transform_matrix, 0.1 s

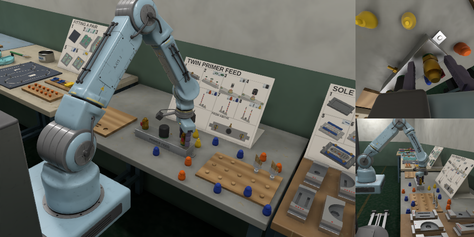R 522 -75 59, 0 -1 -100, -64 -77 0, 55. Base. Camera -342 -562 662, 76 45 -47, 54 -84 7
matrix: 0.770 -0.638 0.004 0.522 -0.638 -0.770 -0.006 -0.075 0.007 0.003 -1.000 0.059; gripper: 0.055
base: 0.000 0.000 0.000

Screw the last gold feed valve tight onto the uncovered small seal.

matrix: 0.865 -0.501 0.004 0.517 -0.501 -0.865 -0.006 -0.073 0.006 0.003 -1.000 0.059
